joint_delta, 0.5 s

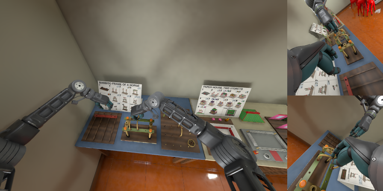R joints 65 16 -72 79 87 -65 -39, 528 74 268, 0 0 -100, -4 100 0, 6, tips 15 35 125, 24 57 125, 6 57 126, -10 42 60. L joints 65 53 -66 75 109 -76 -71, 579 307 282, 0 1 -100, -10 100 1, 36, tips 15 -21 125, 24 -72 125, 6 -72 125, -10 -40 66. Torso joints 445. Base. Camera 237 7 855, 64 6 -76, 9 -100 0

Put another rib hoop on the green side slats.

R482513502515493522490494t500508498i499498499m501496498r500500499 L500500500500500500500499t500500500i500500500m500500500r500500499 B500500500
